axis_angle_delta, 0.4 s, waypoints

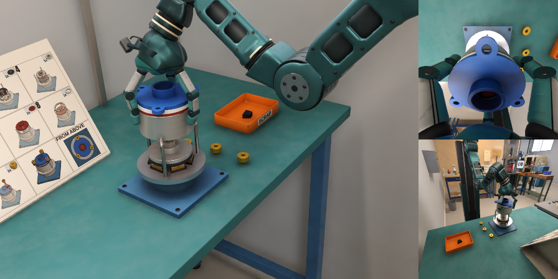R 555 80 1039, 0 0 -100, -50 -86 0, 103, tips 0 -63 153, 50 29 153, -51 29 153. Base. Camera -68 735 1494, 54 -67 -51, -80 -59 -6

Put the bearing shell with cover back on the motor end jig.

position: 0.0 0.1 -3.9; rotation: 0.02 -0.08 1.00 0.5; gripper: 8.8; thumb: 0.0 1.5 0.0; index: -2.3 -1.2 -0.3; middle: 2.3 -1.2 -0.3
base: 0.0 0.0 0.0
